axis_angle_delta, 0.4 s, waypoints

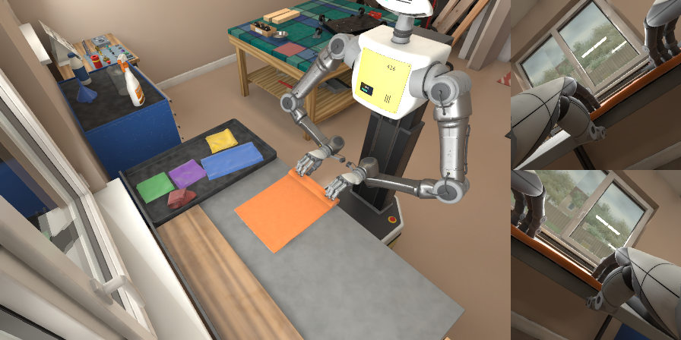R 428 -85 5, 76 1 -65, 65 1 76, 35, tips 14 25 134, 25 77 135, 6 76 135, -11 77 131. L 424 89 4, 77 1 -64, -64 -1 -77, 35, tips 14 -25 134, 24 -76 136, 7 -76 135, -11 -77 131. Base. Camera 1135 614 1061, -37 -59 -72, -81 59 -7

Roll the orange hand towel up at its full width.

right position: 0.4 0.0 0.1; rotation: 0.00 -1.00 0.00 2.1; gripper: 3.4; thumb: 0.0 0.0 0.0; index: 0.1 0.0 0.0; middle: 0.0 0.0 0.0
left position: 0.2 0.0 0.2; rotation: 0.01 -1.00 0.00 1.5; gripper: 3.5; thumb: 0.0 0.0 0.0; index: 0.0 0.0 -0.1; middle: -0.1 0.1 0.0; ring: 0.0 0.0 0.0
base: 0.0 0.0 0.0
